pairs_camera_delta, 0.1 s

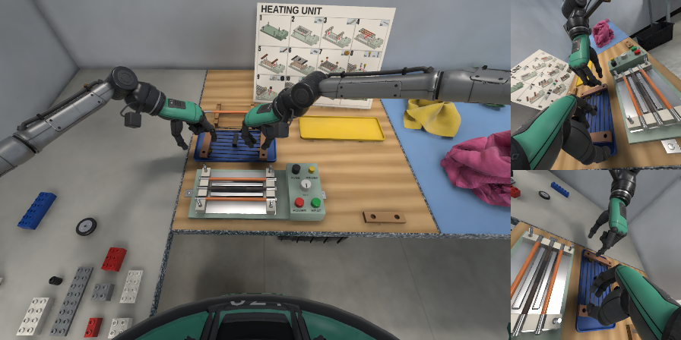R 8 -70 628, 2 56 83, -91 -34 25, 18, tips 15 31 124, 24 64 125, 6 64 125, -10 40 66, -21 39 59. L -154 -77 634, 12 62 78, -96 28 -8, 43, tips 15 -8 125, 15 -88 125, 6 -44 75, -10 -40 66, -21 -39 60. Base. Head 0 52. Camera 1363, 0 -57 -82

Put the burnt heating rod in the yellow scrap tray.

R: position x=-9 y=+14 z=-10 rotation rx=-1.0 ry=+6.0 rz=+10.4 grip=+1 thumb thumb_x=+0 thumb_y=-1 thumb_z=+1 index index_x=+0 index_y=-1 index_z=+0 middle middle_x=+0 middle_y=+0 middle_z=+0 ring ring_x=+0 ring_y=+0 ring_z=+1 little little_x=+0 little_y=+0 little_z=+1 | L: position x=-4 y=+15 z=-8 rotation rx=-4.0 ry=-3.8 rz=-12.6 grip=-17 thumb thumb_x=+0 thumb_y=-12 thumb_z=+0 index index_x=+0 index_y=+12 index_z=+0 middle middle_x=+0 middle_y=+0 middle_z=+0 ring ring_x=+0 ring_y=+0 ring_z=+0 little little_x=+0 little_y=+0 little_z=+0 | base forward=+0 left=+0 turn_left=+0.0
